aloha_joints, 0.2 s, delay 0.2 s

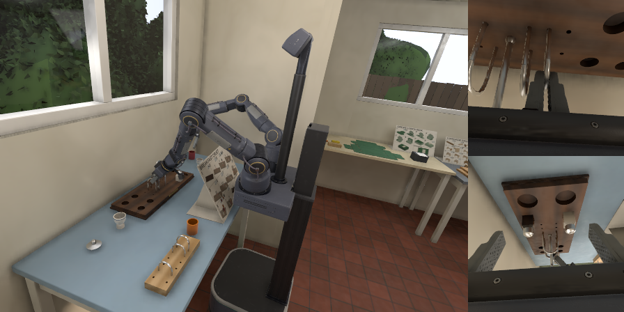R joints 14 59 28 62 -10 65 -88, 608 -93 184, -5 57 -82, -100 -8 0, 107. L joints 24 45 17 109 49 -26 -72, 569 264 95, 61 5 -79, -8 100 0, 5. Torso joints 597. Base. Camera -174 1153 721, 31 -87 -37, -92 -38 11
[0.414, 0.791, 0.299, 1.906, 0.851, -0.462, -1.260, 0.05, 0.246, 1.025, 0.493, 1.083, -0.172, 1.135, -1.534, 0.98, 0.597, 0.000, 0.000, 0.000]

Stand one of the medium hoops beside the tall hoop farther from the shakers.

[0.423, 0.803, 0.306, 1.903, 0.827, -0.471, -1.245, 0.00, 0.246, 1.025, 0.493, 1.083, -0.172, 1.135, -1.534, 0.98, 0.597, 0.000, 0.000, 0.000]
